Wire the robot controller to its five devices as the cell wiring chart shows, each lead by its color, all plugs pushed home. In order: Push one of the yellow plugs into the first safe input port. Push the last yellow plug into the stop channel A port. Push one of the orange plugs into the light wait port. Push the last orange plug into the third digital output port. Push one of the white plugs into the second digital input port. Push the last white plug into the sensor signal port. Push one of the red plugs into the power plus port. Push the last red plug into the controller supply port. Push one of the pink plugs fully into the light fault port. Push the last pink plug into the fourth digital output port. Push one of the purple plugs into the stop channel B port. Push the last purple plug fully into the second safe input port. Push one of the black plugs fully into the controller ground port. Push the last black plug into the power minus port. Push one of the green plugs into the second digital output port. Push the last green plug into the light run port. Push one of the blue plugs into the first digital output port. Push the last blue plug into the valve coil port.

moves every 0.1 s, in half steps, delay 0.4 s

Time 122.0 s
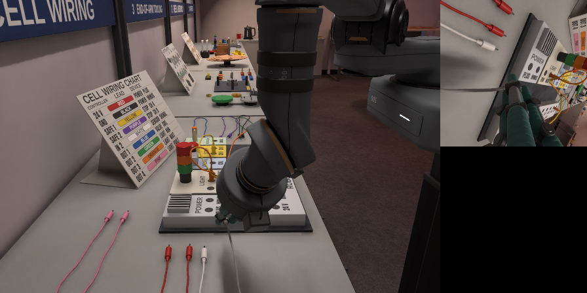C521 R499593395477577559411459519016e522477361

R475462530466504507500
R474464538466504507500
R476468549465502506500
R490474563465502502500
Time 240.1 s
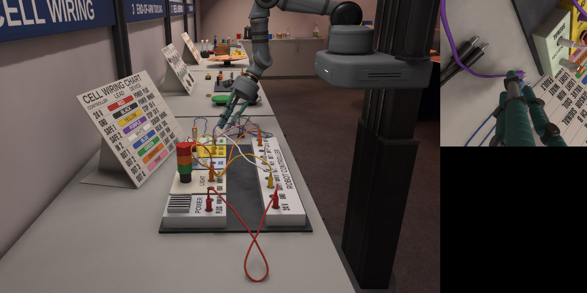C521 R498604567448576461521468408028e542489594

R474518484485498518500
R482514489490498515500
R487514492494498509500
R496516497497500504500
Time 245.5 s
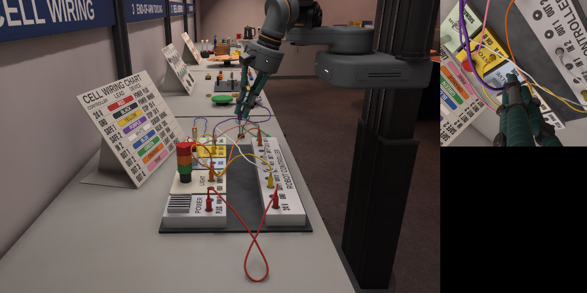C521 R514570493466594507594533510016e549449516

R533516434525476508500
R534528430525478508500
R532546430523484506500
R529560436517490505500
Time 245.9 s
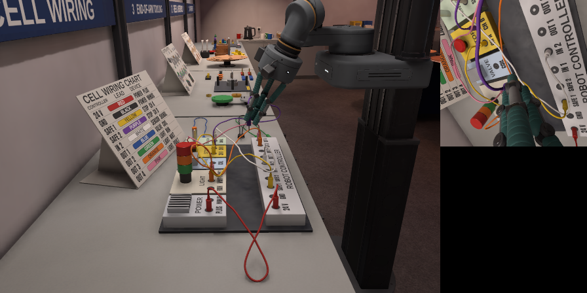C521 R520571480460590517588532535016e554452498

R522564451510494502500
R515560468504498501500
R509546481500502498500e502544474
R504530488
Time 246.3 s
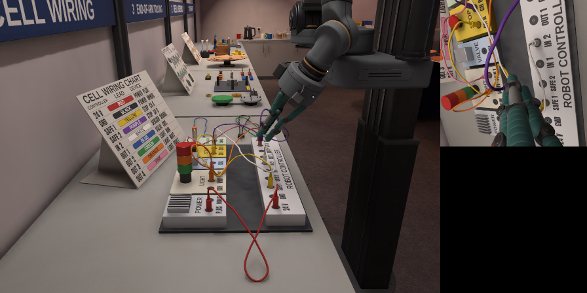C521 R528579465453584528581528552016e562463475

R501516496
R500506500500500500500
hold
hold
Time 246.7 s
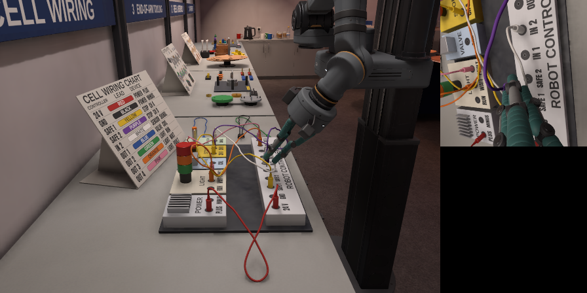C521 R531591458453582532580526554016e566477461

hold
R505514497
R511530496498500500500
R509526495
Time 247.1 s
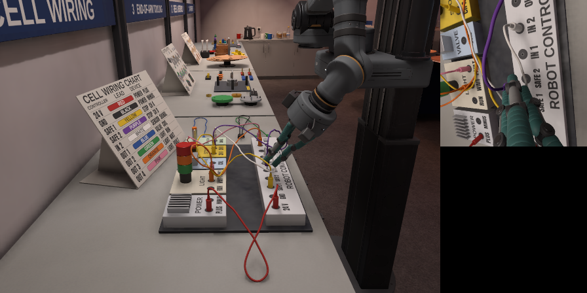C521 R531592458453582532580526554016e566478461

R502514498
R500510500
R500512502
R500512500
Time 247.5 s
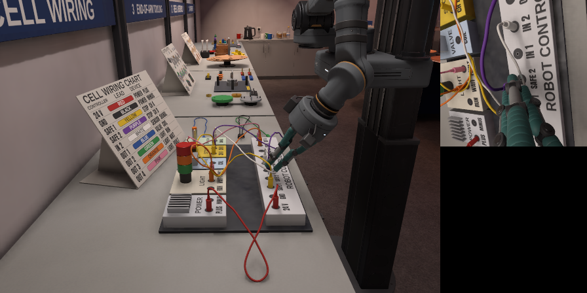C521 R532596458453582531580526554016e567481459

R500512500
hold
hold
hold
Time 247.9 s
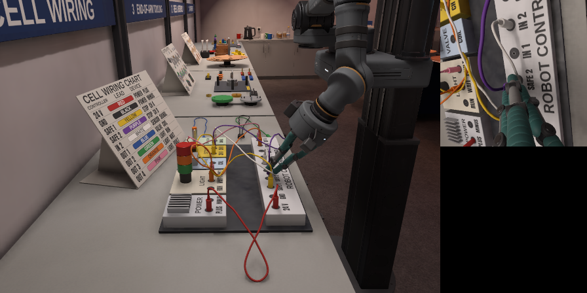C521 R532599458453582531580526554016e567483458

hold
R498502500495500493500
R498502500492500485500
R498502500489502482500
R500504500488502484500
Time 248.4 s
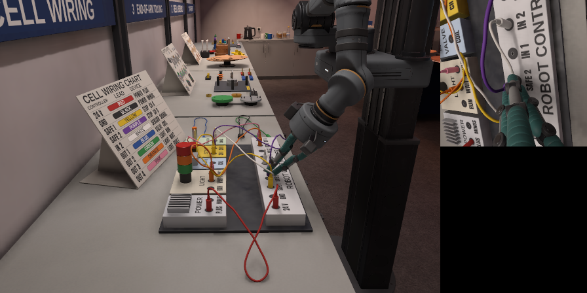C521 R532600458453582531580526554016e567484458

R502508498494500489500
R502510498
R502512498
R502516498
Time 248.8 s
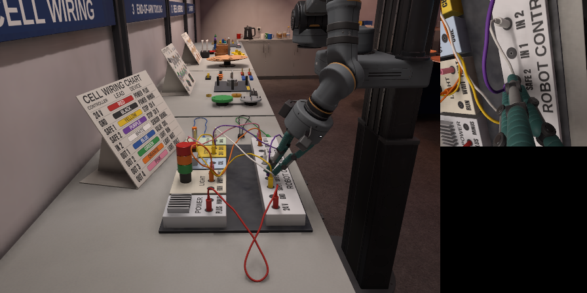C521 R532599458460587527583522552015e563481461

R502518498
R502520498
hold
hold
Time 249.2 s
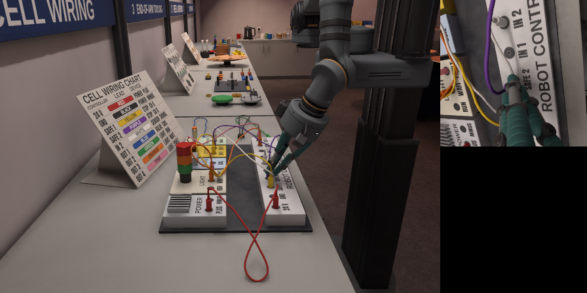C521 R532600458463590525583520552016e561480462

hold
R500506500
R500498500499500496510
R500496500
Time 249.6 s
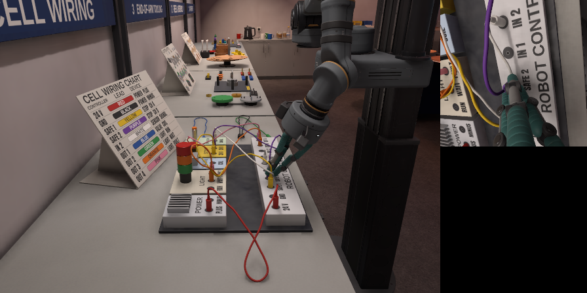C521 R532601458462589525583520552016e561481462

hold
hold
R502500498
R505490497
